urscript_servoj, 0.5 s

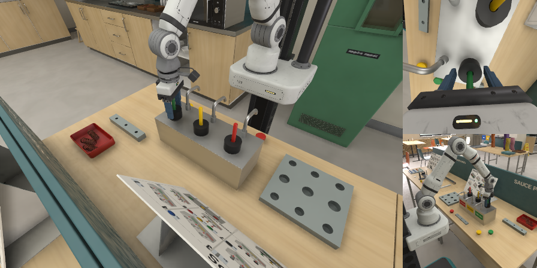R joints 11 32 110 0 39 -123, 554 -95 162, 0 0 -100, 93 38 0, 64. Torso joints 580. Base. Camera 903 322 556, -55 -46 -70, -63 78 -2
servoj([0.1919, 0.5536, 1.9136, 0.0057, 0.6759, -2.1554])
rq_move(107)
set_torso([0.580])
set_base([0.000, 0.000, 0.0000])

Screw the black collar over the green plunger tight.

servoj([0.1917, 0.5558, 1.9076, 0.0000, 0.6834, -2.7694])
